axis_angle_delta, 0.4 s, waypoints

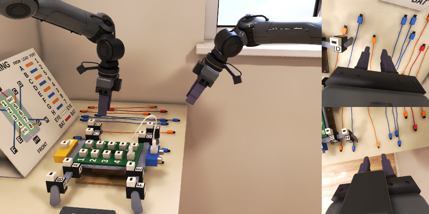R 387 36 142, 0 50 -87, 100 0 0, 34. L 384 331 86, -2 17 -99, 100 3 -1, 32. Base. Camera -569 13 504, 92 12 -38, 13 -99 0

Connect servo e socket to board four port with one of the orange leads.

right position: 0.0 0.1 -0.5
left position: -0.2 0.3 -0.5; rotation: 1.00 0.03 0.04 10.1; gripper: 3.0
